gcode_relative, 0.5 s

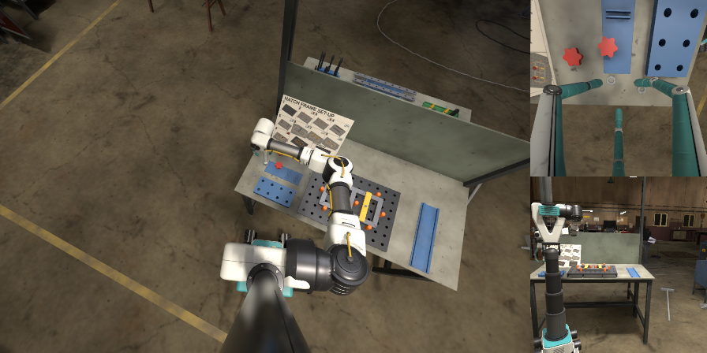R 573 71 939, 0 0 -100, -68 73 0, 69, tips 0 -41 200, 36 20 199, -35 20 199. Base. Camera 36 11 2042, 35 4 -93, 11 -99 0

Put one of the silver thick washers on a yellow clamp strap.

G91 G1 X-0.2 Y-3.6 Z0.3 A0.2 B0.0 C0.0 S92.8
M100 (thumb) 0.0 -18.5 3.0
M100 (index) 15.7 8.9 3.0
M100 (middle) -15.7 9.9 3.0
M100 (base) 1.3 0.2 0.0
